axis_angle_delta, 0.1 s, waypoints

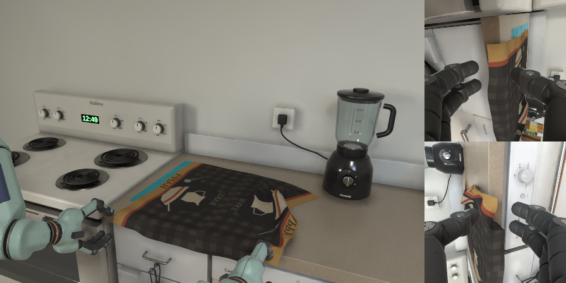R 512 -735 30, 92 -9 -39, -39 4 -92, 45, tips 0 -34 177, 15 33 178, -15 33 178. L 538 -254 19, 92 -9 -38, 38 -4 92, 45, tips 0 34 176, 15 -33 178, -15 -33 178. Camera -139 -862 569, 88 35 -32, 38 -93 1

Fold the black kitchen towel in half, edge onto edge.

right position: 1.7 0.1 -0.8; rotation: -0.89 0.15 0.42 0.8; gripper: 4.7; thumb: 0.0 -0.1 0.0; index: 0.0 0.0 0.0; middle: 0.0 0.0 0.0
left position: 1.7 0.1 -0.9; rotation: 0.75 -0.19 -0.63 0.3; gripper: 4.9; thumb: 0.0 0.2 0.0; index: 0.0 -0.2 0.0; middle: 0.0 -0.2 0.0
